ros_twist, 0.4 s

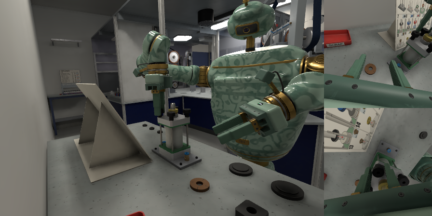R 527 -119 1013, 1 0 -100, -86 -50 -1, 31. L 532 111 985, 60 -67 -44, -74 -67 0, 57. Base. Camera 893 317 1125, -64 -74 -18, -75 66 -5

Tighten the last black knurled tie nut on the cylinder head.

right_twist: {linear: {x: 0.001, y: 0.000, z: 0.001}, angular: {x: -0.01, y: -0.01, z: 2.25}}
right_gripper: {position: 0.031}
left_twist: {linear: {x: 0.000, y: 0.000, z: 0.000}, angular: {x: 0.00, y: 0.00, z: 0.00}}
left_gripper: {position: 0.057}
cmd_vel: {linear: {x: 0.000, y: 0.000}, angular: {z: 0.000}}
